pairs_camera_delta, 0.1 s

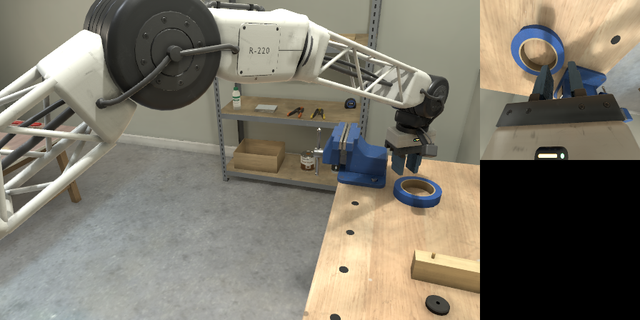R 412 17 871, 6 88 47, -99 12 -10, 28. Camera 1425, -6 -88 -47

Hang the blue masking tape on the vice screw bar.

position x=+1 y=+3 z=+0 rotation rx=+0.0 ry=+0.1 rz=-0.1
